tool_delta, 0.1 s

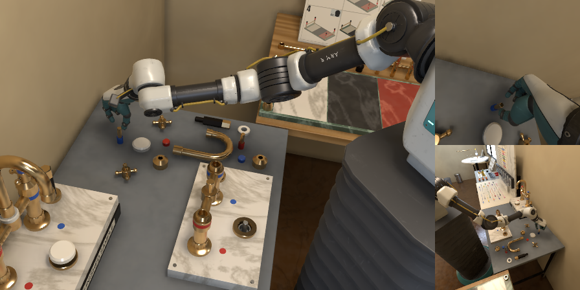R -205 861 982, 0 100 0, -82 0 58, 17, tips 15 24 124, 15 69 125, 7 44 75, -10 40 66, -21 39 60. Base. Camera 938, 6 69 73, 100 -8 0

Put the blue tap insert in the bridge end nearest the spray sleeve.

R499499514500500500499t500500500i500500500m500500500r500500501l500500500 B500500500
